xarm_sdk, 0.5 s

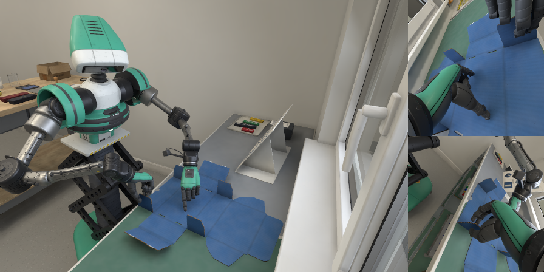R 440 -196 58, 18 0 -98, 2 100 0, 17, tips 15 31 124, 24 63 125, 6 63 125, -10 40 66, -21 39 60. L 563 -74 12, 1 1 -100, -49 87 0, 73, tips 15 14 122, 15 -104 124, 6 -44 74, -10 -41 66, -21 -39 59. Base. Camera 1005 -782 710, -42 80 -44, 88 48 3
right.set_servo_cartesian([439.9, -195.6, 57.9, 179.9, 10.4, 179.0])
right.set_gripper_position(152)
right.move_thumb(15.4, 30.7, 124.4)
right.move_index(23.6, 62.8, 125.3)
right.move_middle(6.2, 62.7, 125.3)
right.move_ring(-9.9, 40.2, 66.4)
right.move_little(-21.5, 39.0, 60.0)
left.set_servo_cartesian([562.9, -73.9, 12.2, 179.8, 0.5, -150.9])
left.set_gripper_position(644)
left.move_thumb(15.3, 13.7, 122.4)
left.move_index(15.0, -104.3, 124.0)
left.move_middle(6.2, -43.8, 74.0)
left.move_ring(-9.7, -40.5, 65.7)
left.move_little(-21.0, -38.7, 59.3)
base.move(0.0, 0.0, 0.0)

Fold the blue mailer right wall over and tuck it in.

right.set_servo_cartesian([442.1, -196.4, 56.6, 179.8, 10.2, 179.0])
right.set_gripper_position(5)
right.move_thumb(14.5, 38.3, 124.4)
right.move_index(23.7, 53.1, 125.5)
right.move_middle(6.2, 53.0, 125.4)
right.move_ring(-9.9, 40.2, 66.5)
right.move_little(-21.1, 38.3, 59.5)
left.set_servo_cartesian([561.7, -71.3, -4.2, 177.4, 0.2, -151.0])
left.set_gripper_position(603)
left.move_thumb(15.4, 8.7, 123.3)
left.move_index(18.1, -106.3, 124.0)
left.move_middle(5.8, -42.9, 74.4)
left.move_ring(-9.9, -39.9, 66.0)
left.move_little(-20.7, -38.6, 59.4)
base.move(-0.2, 0.2, 0.0)
